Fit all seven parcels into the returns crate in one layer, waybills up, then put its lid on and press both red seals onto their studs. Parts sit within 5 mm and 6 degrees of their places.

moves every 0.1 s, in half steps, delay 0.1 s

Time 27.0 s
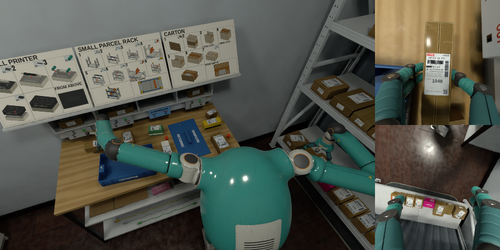C547 R676749410500600500442500582126t500425646i512574647m488574647e686694336 L352742442460591505476484596044t500530645i512469646m488469647e413673378

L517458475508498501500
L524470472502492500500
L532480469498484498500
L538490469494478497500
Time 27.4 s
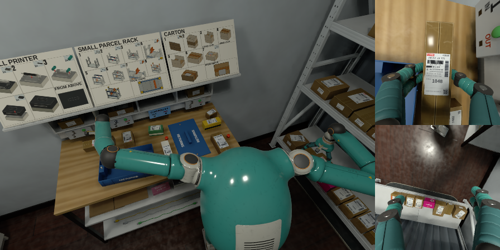C547 R676749410500600500442500582126t500425646i512574647m488574647e686694336 L357735437458590508473479594044t500530645i512469646m488469647e413669366

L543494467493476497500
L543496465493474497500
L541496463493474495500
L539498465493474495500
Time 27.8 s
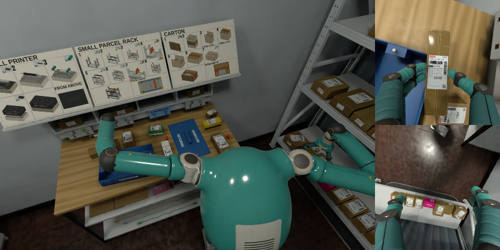C547 R676749410500600500442500582126t500425646i512574647m488574647e686694336 L365733429459591496456484588031t500523643i512476645m488475646e413667362

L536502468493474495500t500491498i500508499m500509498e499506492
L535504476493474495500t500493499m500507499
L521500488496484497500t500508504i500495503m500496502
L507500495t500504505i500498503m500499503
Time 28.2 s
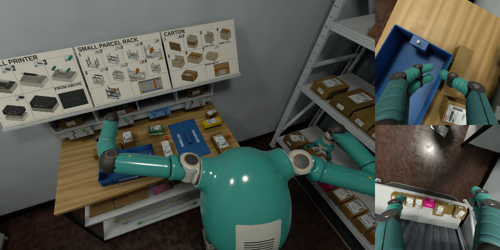C547 R676749410500600500442500582126t500425646i512574647m488574647e686694336 L373733423464592485440489579010t500512641i512485643m488485644e413668360

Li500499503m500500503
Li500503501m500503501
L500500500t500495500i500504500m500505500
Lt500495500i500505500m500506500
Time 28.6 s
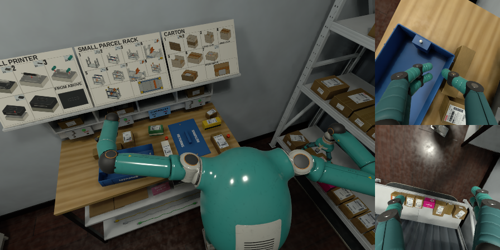C547 R676749410500600500442500582126t500425646i512574647m488574647e686694336 L373733422464592485439490579016t500516646i512483647m488484647e413668360

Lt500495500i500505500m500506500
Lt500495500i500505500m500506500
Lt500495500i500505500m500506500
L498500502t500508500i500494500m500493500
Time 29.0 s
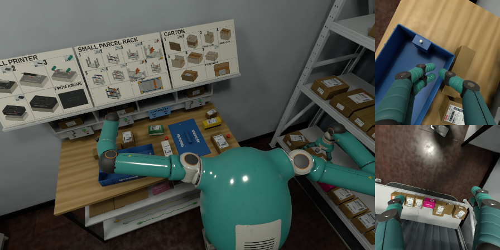C547 R676749410500600500442500582126t500425646i512574647m488574647e686694336 L373733422464592485439490579003t500510646i512489647m488490647e413668360

L497502506500502500500t500518500i500485500m500483500
L494504509500506500500t500526500i500477500m500475500
L490504512500508500500t500527500i500473500m500472500
L487504516500510500500
